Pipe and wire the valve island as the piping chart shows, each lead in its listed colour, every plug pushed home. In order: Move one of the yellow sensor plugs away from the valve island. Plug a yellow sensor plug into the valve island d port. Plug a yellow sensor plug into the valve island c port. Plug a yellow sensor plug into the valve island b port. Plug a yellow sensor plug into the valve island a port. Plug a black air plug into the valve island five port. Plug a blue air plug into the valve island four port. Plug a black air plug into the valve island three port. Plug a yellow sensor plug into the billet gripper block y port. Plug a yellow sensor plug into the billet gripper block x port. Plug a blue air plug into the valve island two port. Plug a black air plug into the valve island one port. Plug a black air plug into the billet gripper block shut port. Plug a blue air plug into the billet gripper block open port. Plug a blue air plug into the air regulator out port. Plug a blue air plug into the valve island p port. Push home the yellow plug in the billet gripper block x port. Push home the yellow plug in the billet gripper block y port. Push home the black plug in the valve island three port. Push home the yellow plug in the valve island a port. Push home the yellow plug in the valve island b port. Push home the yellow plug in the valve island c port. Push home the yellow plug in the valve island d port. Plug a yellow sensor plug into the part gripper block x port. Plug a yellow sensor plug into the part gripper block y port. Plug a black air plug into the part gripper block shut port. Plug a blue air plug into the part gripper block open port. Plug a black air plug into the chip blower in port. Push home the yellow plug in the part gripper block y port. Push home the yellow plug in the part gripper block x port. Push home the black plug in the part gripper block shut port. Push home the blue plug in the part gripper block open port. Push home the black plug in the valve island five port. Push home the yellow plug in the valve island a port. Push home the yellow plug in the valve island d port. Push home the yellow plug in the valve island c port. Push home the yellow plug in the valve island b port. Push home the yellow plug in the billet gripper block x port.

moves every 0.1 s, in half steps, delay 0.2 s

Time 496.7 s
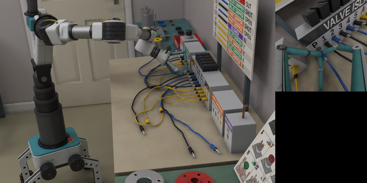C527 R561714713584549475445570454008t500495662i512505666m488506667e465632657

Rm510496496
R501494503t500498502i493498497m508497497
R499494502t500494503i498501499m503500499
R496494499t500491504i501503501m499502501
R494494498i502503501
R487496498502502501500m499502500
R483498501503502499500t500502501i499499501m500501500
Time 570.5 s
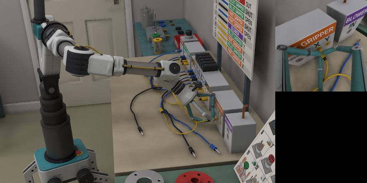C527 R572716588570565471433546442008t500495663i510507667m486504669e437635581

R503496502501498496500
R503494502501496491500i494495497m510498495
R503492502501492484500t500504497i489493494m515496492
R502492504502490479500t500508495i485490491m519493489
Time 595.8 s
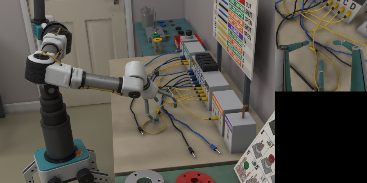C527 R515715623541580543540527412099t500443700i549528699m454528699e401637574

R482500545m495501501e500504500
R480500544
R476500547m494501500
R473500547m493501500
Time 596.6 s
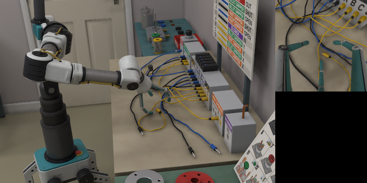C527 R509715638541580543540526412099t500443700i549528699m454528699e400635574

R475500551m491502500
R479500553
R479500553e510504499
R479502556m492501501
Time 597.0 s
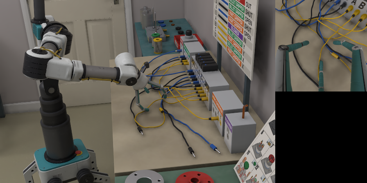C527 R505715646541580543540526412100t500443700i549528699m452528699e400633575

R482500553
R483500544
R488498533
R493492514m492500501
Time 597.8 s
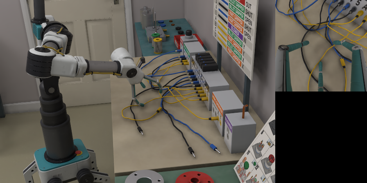C527 R501713657541580543540527412104t500443700i549528699m444529700e403631575

R506458484m507499499
R504474491
R501486496
Rm501500500
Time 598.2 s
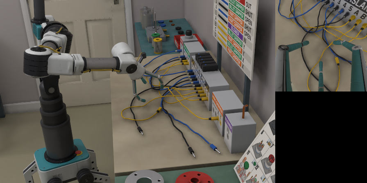C527 R503706654541580543540527412101t500443700i549528699m450528699e400631575

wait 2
R497496498t500502500i497498500m503499500
R499496494t500509500i488493500m512493500
R499494487t500504500i496498500m504498500
R499492480t500506500i495497500m505497500
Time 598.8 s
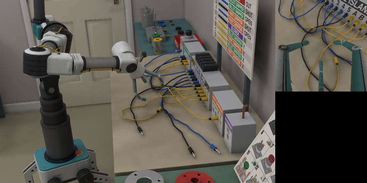C527 R503705653541580543540527412100t500444700i549528699m451528699e400631575

R502490472501504503500t500505500i496498500m504498500
R503490466501508506500t500508500i493496496m507496496
R506494466502516511500t500511487i491495485m509495485
R506500466502522516500t500512477i495497489m505497489
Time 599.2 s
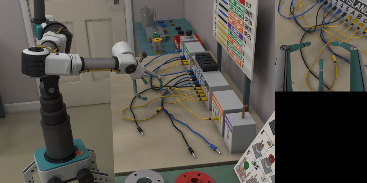C527 R503704650541580543539527412082t500452700i541523699m459524699e398631575

R506506466504528519500t500506484i497498487m504498487e513498502
R508508467504530522500t500505485i495497482m505497482e521498502
R509510465505532525500t500504488i496498487m504498487
R511510466505532525500t500507489i496498488m504498488
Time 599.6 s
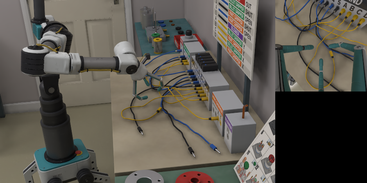C527 R505705643539583540526531409059t500466680i532518686m468518686e398629575

R508512467505534525500i497498495m503498495
R508512467505534525500t500504499i494497496m506497496
R504518469509532523500t500505500i497498499m503498499
R502524472513532521500t500505500i495497500m505497500
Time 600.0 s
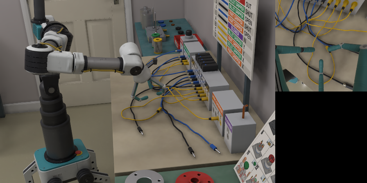C527 R507707637533587536503537407044t500472668i525515669m475515669e402628575

R498530474517530518500t500503498i496498498m504497498
R494534477520530516500t500508495i489494494m511494494
R492534480522528514500t500502499i498499499m502499499
R492532483519524511500t500505499i495497499m505497499
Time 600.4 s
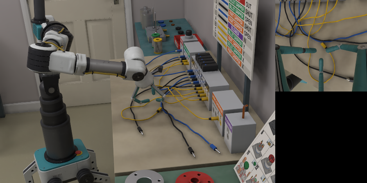C527 R507711631528589536480542412032t500478667i520511668m480511668e404627575

R492524490514518507500t500496503i505502503m495503503
R494516494509512504500t500497502i503502502m497502502
R497506498505506503500
hold
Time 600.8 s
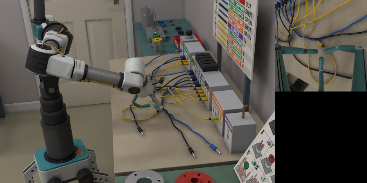C527 R507717629527586542464550421021t500482665i515508665m486508665e403629575

hold
hold
hold
R502500508496500502500
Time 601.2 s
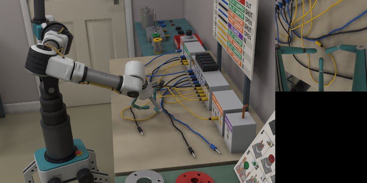C527 R507718628527586543461551423029t500478667i518511667m482511667e403629575

R507504514491500503500
R517510528483500508500
R525512538475500512500
R529516546471500514500
R529518543471500514500t500503500i498499500m502499500
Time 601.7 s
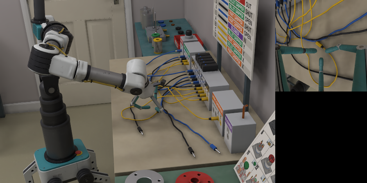C527 R508720630525588539460547421029t500478667i518511667m482511667e407628575

R523522534478500512500t500503499i497498499m503498499
R514524522486500507500t500502500i499499500m501499500
R503524514t500503498i496498498m504498498
R494520508t500500501i500500501m499500501
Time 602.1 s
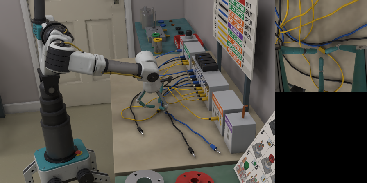C527 R512724636518595525457530415026t500481667i517510667m483510667e422629577

R488514507501500498500m499500501
R484508506508500496500
R486502503516498491500
R488498499522496488500
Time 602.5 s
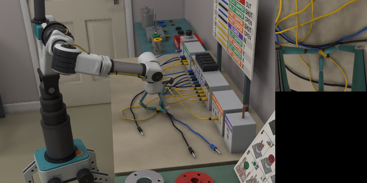C527 R513728637516596522456527414023t500481667i515509667m484509667e425631578

R493498496529496486500
R496500492532496485500
R497502493528496487500
R499504494519498489500
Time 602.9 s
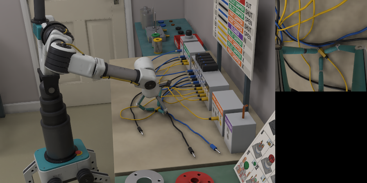C527 R511728638521592533460539417024t500481668i516509668m484509668e420629577

R497508501512498493500i501501500
R496510502
Ri502502502m500503501
R498508503i502503502
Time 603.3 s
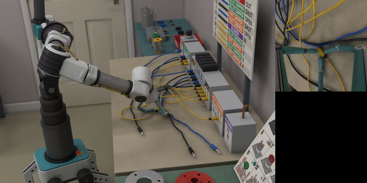C527 R511728638526585545464552423023t500481668i515508666m483507667e415631576

Ri502504503m500505502
hold
Ri502505503m500506503
R498508503503502499500
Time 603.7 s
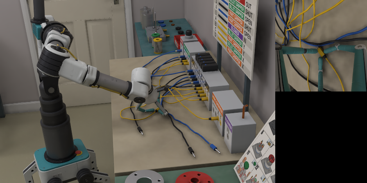C527 R511728638526585546464553423023t500481668i516507666m484507666e415631576

R498506503503508499500i503506504m500507503
R501504503503514499500
R501504503501520498500i503506504m499507504e488500499
R502506504501524498500
R502508504500526500500i503506503
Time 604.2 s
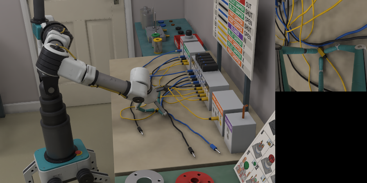C527 R512728638529585545460553425024t500481668i516508667m484509666e414631576

R504510505502524501500t500503500i498502502m501501503
Rt500505500i496499500m503497502
Ri496498500m503497501
R498510506501502498500t500502499i498500499m501499500
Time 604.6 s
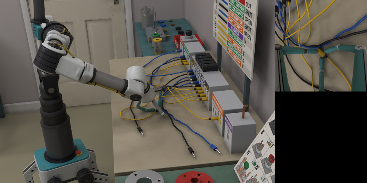C527 R513728638535585540450553432022t500483668i515508667m485509666e412628576

Rt500503497i496499498m502499498
Rm502500498
Rm502501500
Rt500503500i495499499m503500500
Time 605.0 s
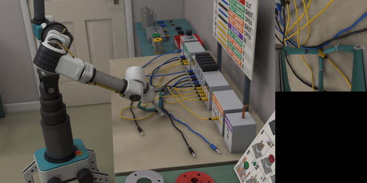C527 R514728638536585539449553433016t500485666i513506666m487506665e412628576

Rt500503500m504500500
R497504505t500504499i494499498m505500499
R497500505t500505498i493498497m506499498
R497494505m507498497
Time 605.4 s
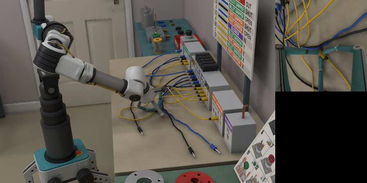C527 R514728638536585539449553433014t500487666i512505666m488505666e412628576

R497488505t500505498i492497497
R497482505t500505497i491496496m508497496
R498474503t500506497i490495495m509496495
R498468503m510496495
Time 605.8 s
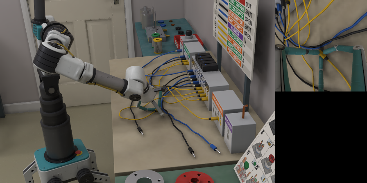C527 R513727638536585540449553433013t500488666i512506666m488506666e411627576

R496464502i489495494
R496466502t500507496i488494494m511495494
R497472501
hold
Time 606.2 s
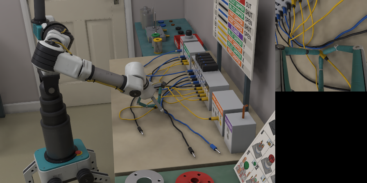C527 R513722638536584540449554433013t500488666i512506666m488506666e410626576

R499492502
hold
hold
R492500494500496500500
R487506487501494498500
